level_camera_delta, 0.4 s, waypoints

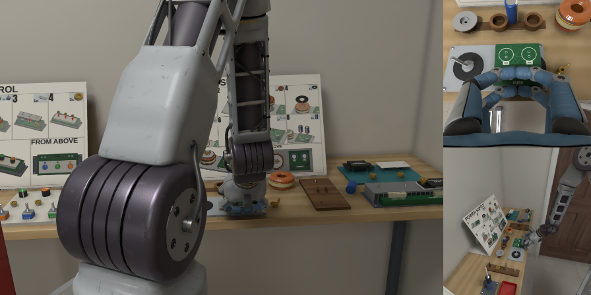R 38 455 917, -4 75 66, 100 0 6, 0, tips 19 -6 129, 18 4 129, -18 9 131, -18 -8 131. Base. Camera 476, -1 32 95, 100 2 0

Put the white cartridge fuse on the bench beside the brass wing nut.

R510500500t500507496i500489493m500484489r500516489 B500500500
